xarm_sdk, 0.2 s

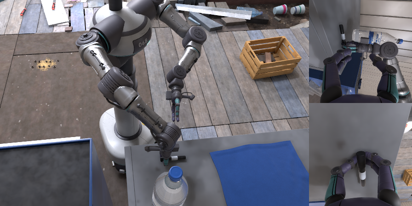R 445 -288 11, 0 0 -100, -70 72 0, 9, tips 0 -9 95, 8 11 96, -8 11 96. L 403 -165 98, 58 -80 -18, 10 -15 98, 32, tips 0 22 96, 8 -21 97, -8 -21 97. Camera 613 -630 872, -32 49 -81, 79 61 5
right.set_servo_cartesian([445.2, -287.5, 10.7, -179.8, -0.1, -135.8])
right.set_gripper_position(95)
right.move_thumb(0.0, -9.4, 95.5)
right.move_index(7.6, 11.3, 96.4)
right.move_middle(-7.6, 11.2, 96.5)
left.set_servo_cartesian([402.9, -165.3, 98.3, 100.2, -0.3, 35.9])
left.set_gripper_position(326)
left.move_thumb(0.0, 21.9, 96.0)
left.move_index(7.6, -21.4, 96.6)
left.move_middle(-7.6, -21.4, 96.6)

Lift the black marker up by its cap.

right.set_servo_cartesian([445.0, -287.6, 19.7, -179.7, -0.1, -135.8])
right.set_gripper_position(0)
right.move_thumb(0.0, 9.5, 84.4)
right.move_index(7.6, -4.1, 89.5)
right.move_middle(-7.6, -4.3, 89.5)
left.set_servo_cartesian([403.1, -165.5, 98.1, 100.2, -0.3, 35.9])
left.set_gripper_position(323)
left.move_thumb(0.0, 21.5, 96.1)
left.move_index(7.6, -21.6, 96.6)
left.move_middle(-7.6, -21.6, 96.6)
